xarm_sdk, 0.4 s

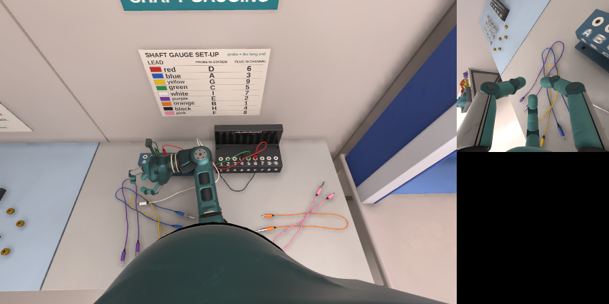R 477 216 1043, 6 74 -67, 2 -67 -74, 31, tips 0 -23 153, 21 12 152, -20 12 152. Base. Camera 99 -14 1705, 55 -11 -83, -20 -98 0
arm.set_servo_cartesian([477.3, 216.3, 1042.7, -131.8, -3.3, -1.8])
arm.set_gripper_position(176)
arm.move_thumb(0.0, -23.3, 152.9)
arm.move_index(20.7, 11.9, 152.2)
arm.move_middle(-20.4, 11.8, 152.1)
base.move(0.0, 0.0, 0.0)

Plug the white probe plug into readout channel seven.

arm.set_servo_cartesian([463.6, 219.2, 1038.6, -130.2, -0.1, -4.5])
arm.set_gripper_position(175)
arm.move_thumb(0.0, -23.2, 152.8)
arm.move_index(21.1, 12.1, 152.5)
arm.move_middle(-20.8, 12.3, 152.2)
base.move(0.1, 0.0, 0.0)
